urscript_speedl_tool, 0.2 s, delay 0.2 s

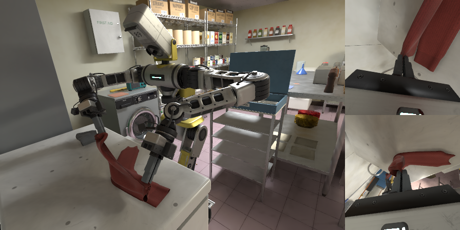R -291 273 600, 37 82 -44, 7 45 89, 3. L -93 331 395, -41 72 -56, 42 70 58, 4. Base. Camera 1266, -2 34 94, 100 6 0

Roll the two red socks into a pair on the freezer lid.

speedl(in_tool([-0.032, 0.057, 0.026, 0.00, 0.00, 0.00]), a=5) # right
rq_move(242) # right
speedl(in_tool([-0.005, 0.030, -0.005, 0.00, 0.00, 0.00]), a=5) # left
rq_move(242) # left
set_base([0.000, 0.000, 0.00])
